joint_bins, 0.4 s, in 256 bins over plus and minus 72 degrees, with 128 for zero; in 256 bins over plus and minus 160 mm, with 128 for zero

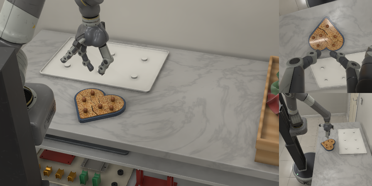R joints 76 22 57 131 -43 48 -74, 409 -170 1031, -1 -1 -100, 43 90 -2, 24, tips 0 -25 176, 30 122 159, 0 23 178, -30 124 157. Torso joints 851. Base. Camera -932 -507 1920, 80 11 -59, 12 -99 -2

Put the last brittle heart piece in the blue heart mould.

done
